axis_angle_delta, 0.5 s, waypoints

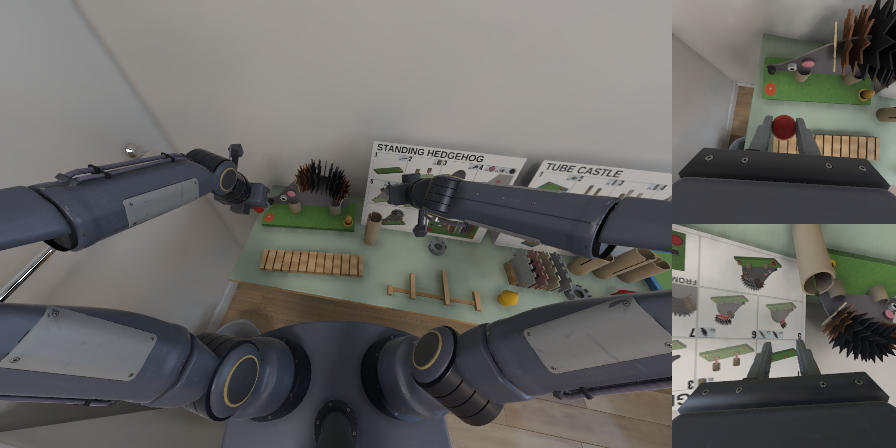R 495 -170 218, 73 16 -66, -20 98 2, 34. L 449 215 206, 42 -5 -91, -10 -99 0, 32. Base. Head 0 54. Camera 45 1 683, 58 0 -81, 0 -100 0

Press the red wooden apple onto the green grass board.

right position: 0.0 0.0 0.0; rotation: 0.95 -0.15 0.29 0.1
left position: 0.0 0.0 0.0; rotation: 1.00 -0.07 -0.01 0.1; gripper: 0.0
base: 0.2 2.5 0.3
head: -0.1 -0.1
